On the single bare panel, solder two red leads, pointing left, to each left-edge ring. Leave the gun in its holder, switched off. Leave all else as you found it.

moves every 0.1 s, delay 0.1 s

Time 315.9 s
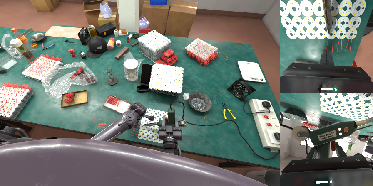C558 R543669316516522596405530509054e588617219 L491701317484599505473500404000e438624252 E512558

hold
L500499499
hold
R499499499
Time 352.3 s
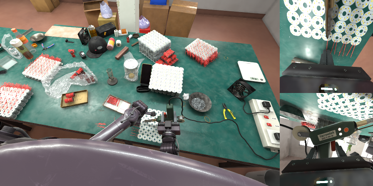C558 R542670323516522596405530509054e586619222 L493702319483599502489500401000e441624254 E512558

R500505499
R499503499
hold
hold
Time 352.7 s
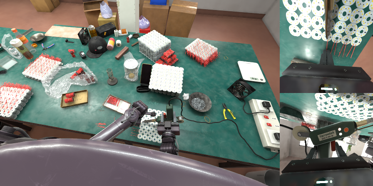C558 R542672323515522596405529509054e585619222 L493703319483599502489500401000e441624254 E512558

hold
hold
L499500499
hold
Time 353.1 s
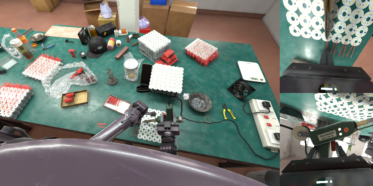C558 R542672323516522596405529509054e585619222 L493703319483599502489500401000e441624254 E512558

hold
hold
R500495499
R502491499
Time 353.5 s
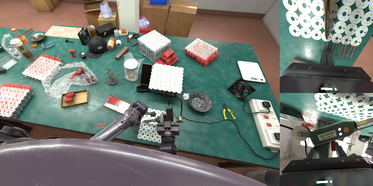C558 R542672323516522596405529509054e584619222 L493703319483599502489500401000e441624254 E512558

R502491498
hold
R499498499
R497500500
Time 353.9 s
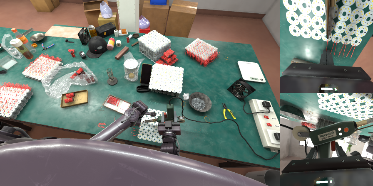C558 R543669323515522596405530508054e587618221 L493703319483599502489500401000e441624254 E512558

R497501501
R497501500
R498503500
R498506499
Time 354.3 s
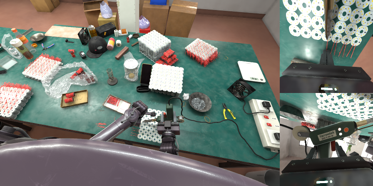C558 R542670323516522596405530509054e585619222 L493703319483599502489500401000e441624254 E512558

R499504499
hold
hold
hold
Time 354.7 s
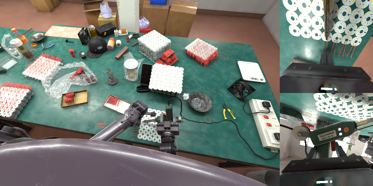C558 R542672323516522596405529509054e584619222 L493703319483599502489500401000e441624254 E512558

hold
hold
hold
hold
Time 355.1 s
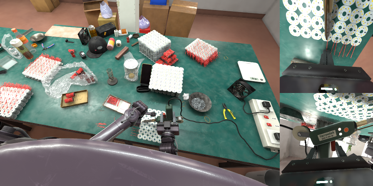C558 R542672323516522596405529509054e584619222 L493703319483599502489500401000e441624254 E512558

hold
R501495499
R502490499
R502490499
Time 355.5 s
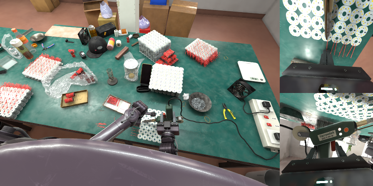C558 R542671323516522596405530509054e586619221 L493703319483599502489500401000e441624254 E512558

R503494498
R501497499
R497499500
R496501500
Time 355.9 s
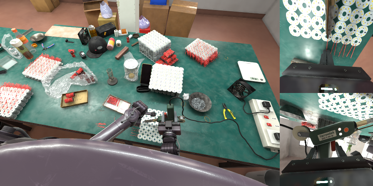C558 R543669323516522596405530508054e587618221 L493703319483599502489500401000e441624254 E512558

R498502498e498501504
R499504497
R500506498
hold
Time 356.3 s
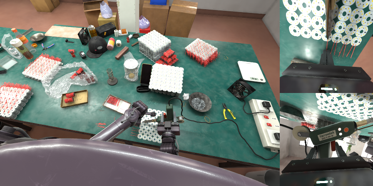C558 R542671322516522596405530509054e586619222 L493703319483599502489500401000e441624254 E512558

hold
R499500499
hold
hold
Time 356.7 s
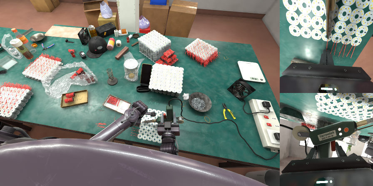C558 R542672322515522596405529509054e585619222 L493703319483599502489500401000e441624254 E512558

hold
hold
R499499499
hold
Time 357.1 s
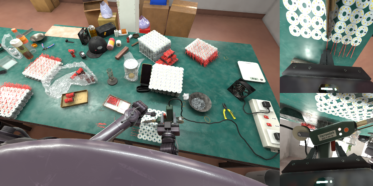C558 R542672322515522596405529509054e585619222 L493703319483599502489500401000e441624254 E512558

hold
hold
hold
hold
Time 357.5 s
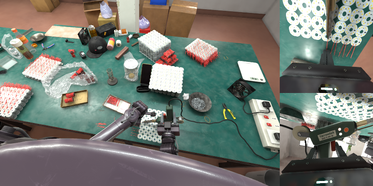C558 R542672322515522596405529509054e585619222 L493703319483599502489500401000e441624254 E512558

hold
hold
hold
hold
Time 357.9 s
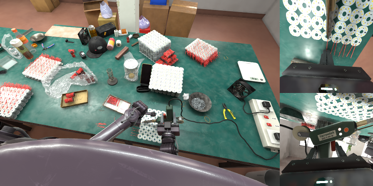C558 R542672322515522596405529509054e585619222 L493703319483599502489500401000e441624254 E512558

hold
hold
hold
hold
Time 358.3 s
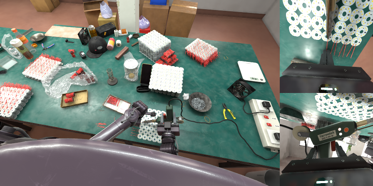C558 R542672322515522596405529509054e585619222 L493703319483599502489500401000e441624254 E512558

hold
hold
hold
hold
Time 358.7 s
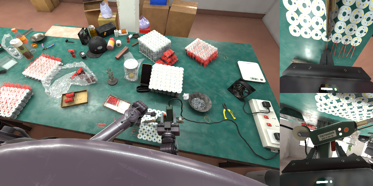C558 R542672322515522596405529509054e585619222 L493703319483599502489500401000e441624254 E512558

hold
hold
hold
hold
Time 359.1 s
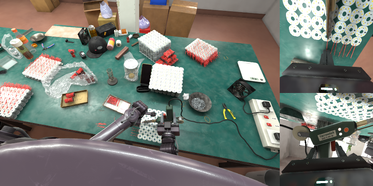C558 R542672322515522596405529509054e585619222 L493703319483599502489500401000e441624254 E512558

hold
R500496499
R502493499
R505492498
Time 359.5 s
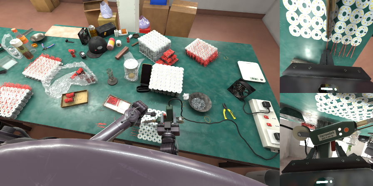C558 R542672322516522596405530509054e585619222 L493703319483599502489500401000e441624254 E512558

R507492498
R504494498
hold
hold
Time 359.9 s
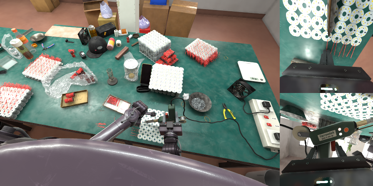C558 R545669322516522596405530508054e588617221 L493703319483599502489500401000e441624254 E512558

hold
R499499499
hold
L500498500
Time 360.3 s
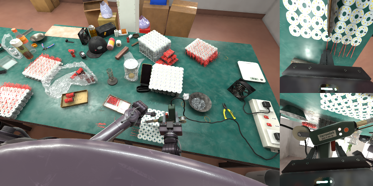C558 R545669322516522596405530509054e588618221 L493703319483599502489500401000e441624254 E512558

L500497500
L499496500
L496497500
L496498500
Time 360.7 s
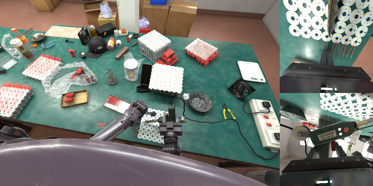C558 R545669322516522596405530509054e588618221 L493702319483599502489500401000e441624254 E512558

hold
L499499499
hold
hold
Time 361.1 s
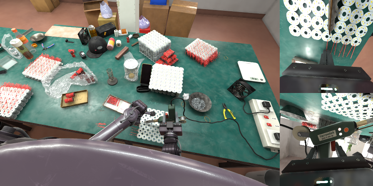C558 R545669322516522596405530509054e588618221 L492702320483599502489500401000e441624254 E512558

L501501499
L502503499500500500514
L502502499500500500507
hold
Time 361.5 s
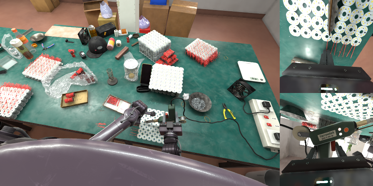C558 R545669322516522596405530509054e588618221 L492703320483599502489500401000e441624254 E512558

hold
hold
hold
hold
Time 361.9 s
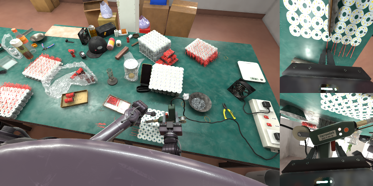C558 R545669322516522596405530509054e588618221 L493703320483599502489500401005e441624254 E512558

R499499501 L499495499
R498499503 L496491499
R498499504 L481490499
R498499503 L465491498
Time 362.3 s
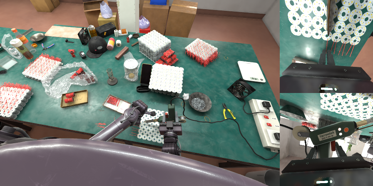C558 R544669323516522596405530509054e588618221 L492701320483599502489500401005e440624254 E512558

R497499502 L455494497500499498500
R496499502 L451498496500498496500
L449501495499497496500
L449502496499497496500
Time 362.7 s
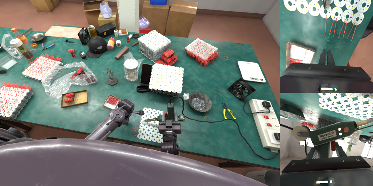C558 R544669324516522596405530509054e587618222 L474698319486599502491500400005e433623242 E512558

L449503496500497496500
L448504494500498497500
L447501496500498497500
L447499498500497496500
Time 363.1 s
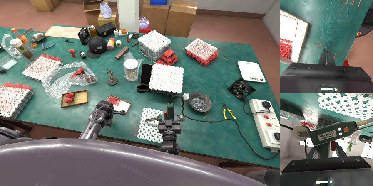C558 R544669324516522596405530509054e587618223 L451700317493600500495500400005e437622230 E512558

L447498498500497496500e518502504
L450499497500497497500
L463502497
L480505498
